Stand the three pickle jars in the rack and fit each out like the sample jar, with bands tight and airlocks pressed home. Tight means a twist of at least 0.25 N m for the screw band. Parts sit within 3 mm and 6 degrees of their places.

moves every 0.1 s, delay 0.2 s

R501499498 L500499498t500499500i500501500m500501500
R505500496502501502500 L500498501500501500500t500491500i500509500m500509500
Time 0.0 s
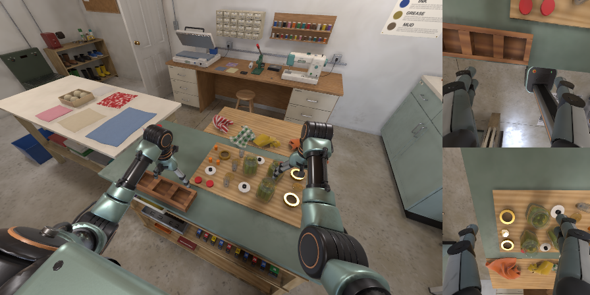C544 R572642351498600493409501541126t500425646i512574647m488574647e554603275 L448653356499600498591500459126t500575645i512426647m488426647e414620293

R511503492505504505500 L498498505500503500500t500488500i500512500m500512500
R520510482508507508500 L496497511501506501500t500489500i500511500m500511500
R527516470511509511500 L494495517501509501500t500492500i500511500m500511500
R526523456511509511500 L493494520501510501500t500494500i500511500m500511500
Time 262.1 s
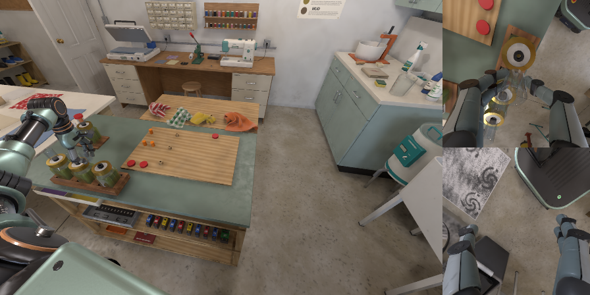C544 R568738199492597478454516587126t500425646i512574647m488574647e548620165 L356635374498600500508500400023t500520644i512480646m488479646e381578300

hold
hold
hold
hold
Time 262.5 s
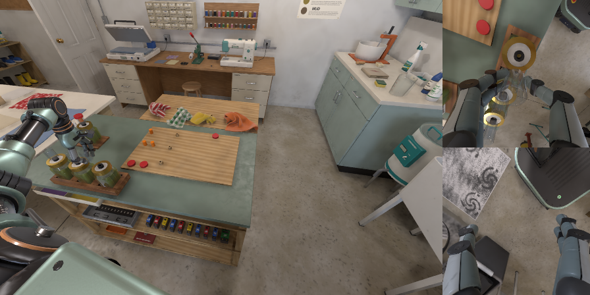C544 R568738199492597478454516587126t500425646i512574647m488574647e547620165 L356635374498600500508500400023t500520644i512480646m488479646e380578300

hold
L514499498
L526501497
L523505497499500500500
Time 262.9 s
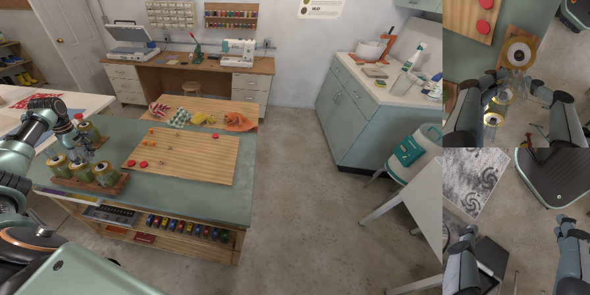C544 R568738199492597478454516587126t500425646i512574647m488574647e548620165 L357635374498600500508500400023t500520644i512480646m488479646e380578299

L513508498
L505506500
L502502500
hold
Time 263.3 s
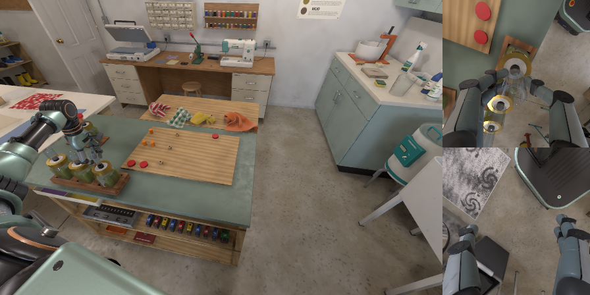C544 R568738200492597478454516587126t500425646i512574647m488574647e547620165 L364638374498600499508499400023t500520644i512480646m488479646e380580298

hold
hold
hold
L500499499
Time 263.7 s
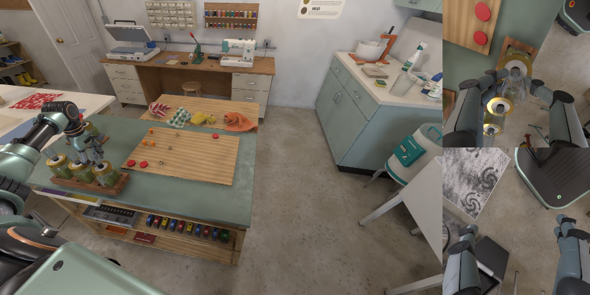C544 R568738199492597478454516587126t500425646i512574647m488574647e547620165 L365638374498600499508499400023t500520644i512480646m488479646e380580298

L499499499
hold
hold
hold
